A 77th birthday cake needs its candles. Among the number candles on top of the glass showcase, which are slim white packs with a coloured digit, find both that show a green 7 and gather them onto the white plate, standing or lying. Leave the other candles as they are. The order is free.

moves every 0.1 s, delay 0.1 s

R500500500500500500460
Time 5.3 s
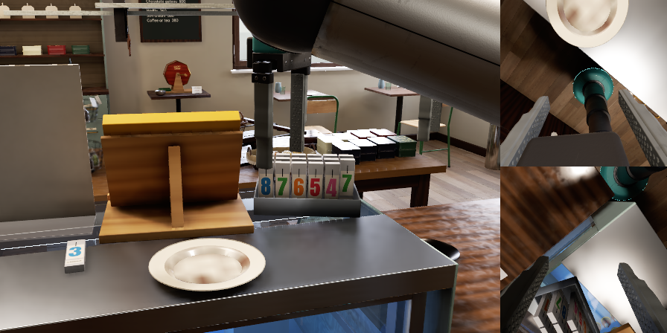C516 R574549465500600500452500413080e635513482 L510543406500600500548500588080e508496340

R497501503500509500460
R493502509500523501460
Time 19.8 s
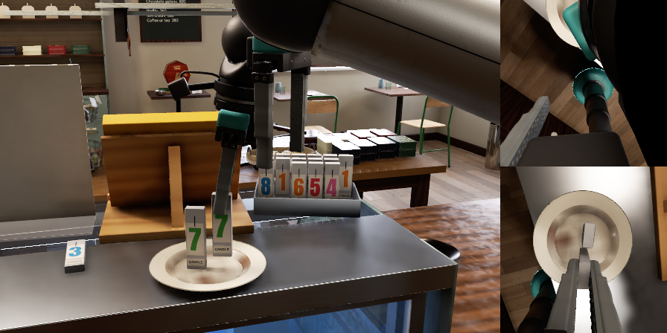C516 R489568425483599501507500600010e561512453 L510543406500600500548500588080e508496340

R500511499
R500513499
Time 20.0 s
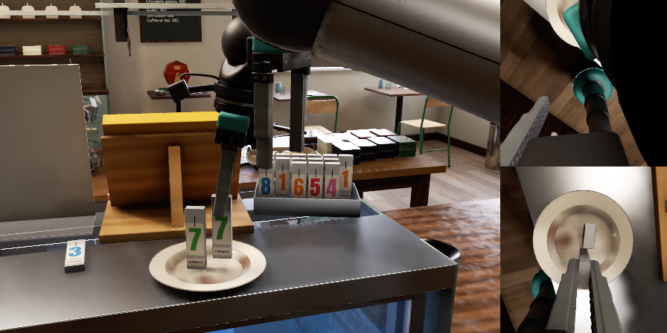C516 R489569425483599501507500600010e561513453 L510543406500600500548500588080e508496340

R500511500
R501507500
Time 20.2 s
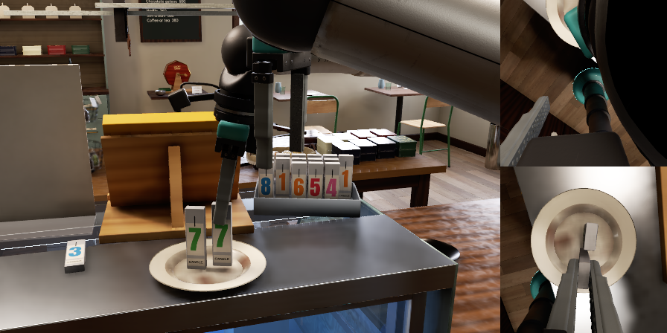C516 R489572425483599501507500600010e561514453 L509543406500600500548500588080e508496340

R500504500500500500516
hold
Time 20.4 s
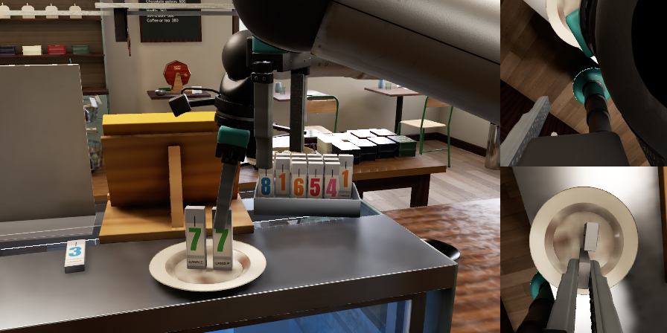C516 R489573425483599501507500600010e561515453 L509543406500600500548500588080e508496340

hold
hold
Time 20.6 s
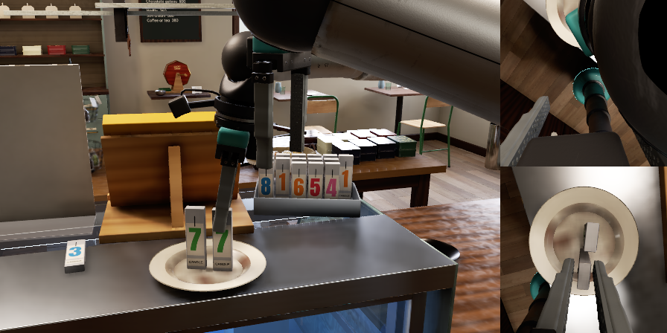C516 R489574425483599501507500600025e561515453 L510543406500600500548500588080e508496340

hold
hold
R500487500
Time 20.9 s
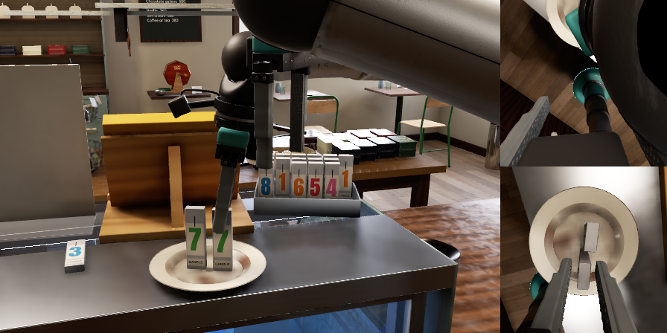C516 R489573425483599501507500600026e561515453 L510543406500600500548500588080e508496340

R502472501
R509460503
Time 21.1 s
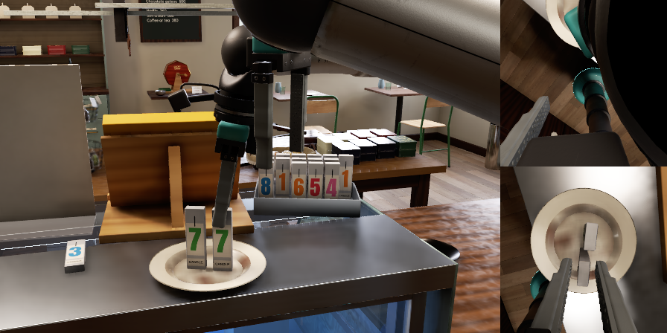C516 R489570425483599501507500600026e561514453 L509543406500600500548500588080e508496340

R519454507500500500540
R530456512500500500540
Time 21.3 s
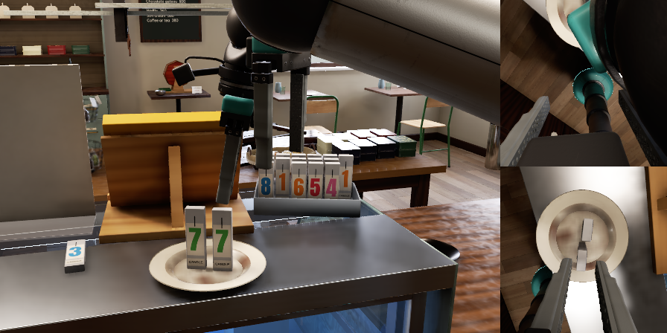C516 R492560426483599501507500600028e562510454 L509543406500600500548500588080e508496340

R536463514500500500540
R531473512500500499538
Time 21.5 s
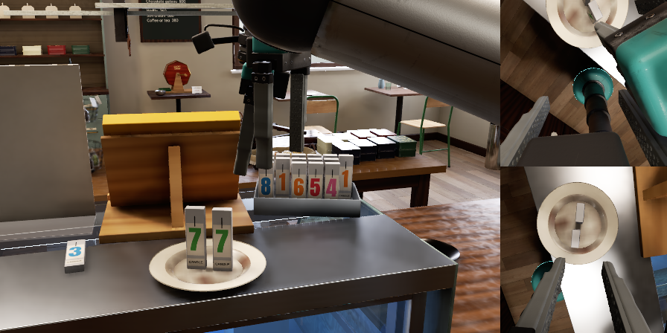C516 R499551429482598501507500600046e567505458 L509543406500600500548500588080e508496340

R522483509
R510492505
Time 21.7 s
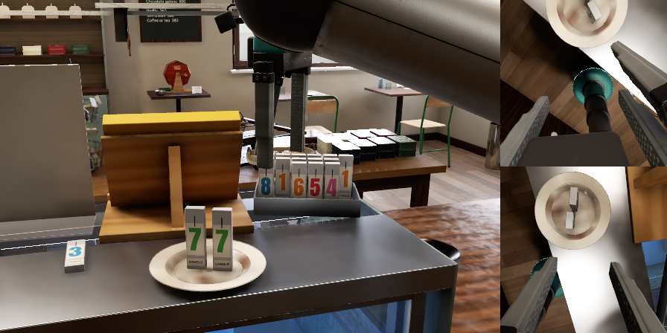C516 R505546431483598501507500600064e572502462 L510543406500600500548500588080e508496340

R503498502
hold
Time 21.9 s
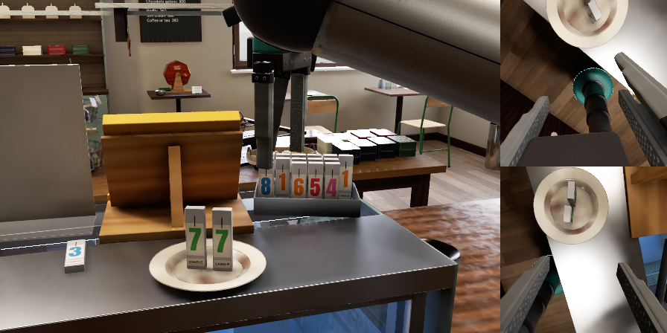C516 R507544432483599501507500600080e574501464 L510543406500600500548500588080e508496340

hold
hold
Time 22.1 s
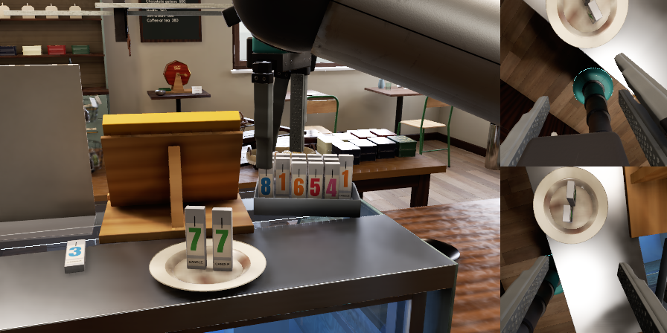C516 R507544432483599501507500600080e574501464 L510543406500600500548500588080e508496340

hold
hold
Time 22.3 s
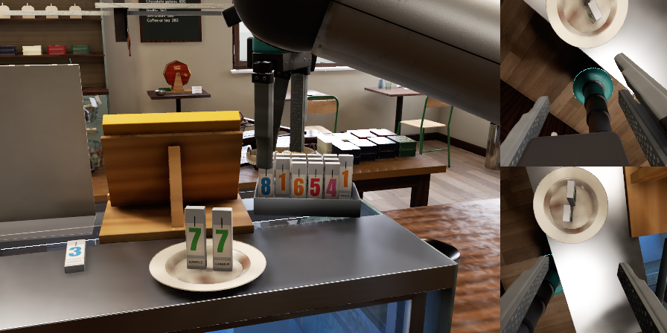C516 R507544432483599501507500600080e574501464 L510543406500600500548500588080e508496340

hold
hold
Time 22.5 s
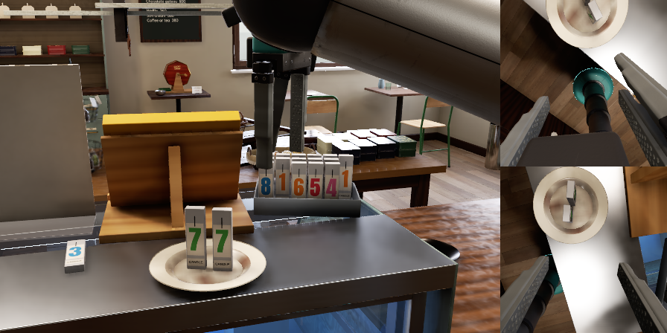C516 R507545432483599501507500600080e574501464 L510543406500600500548500588080e508496340

hold
hold
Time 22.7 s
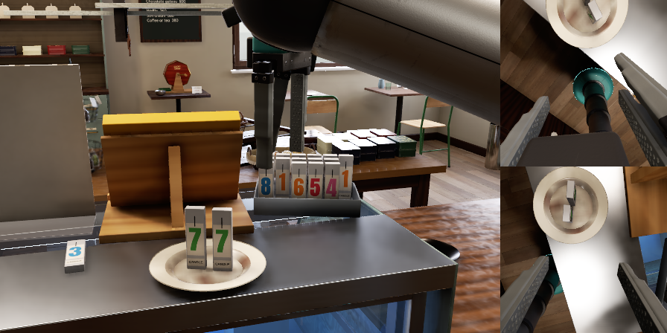C516 R507545432483599501507500600080e574501464 L510543406500600500548500588080e508496340

done
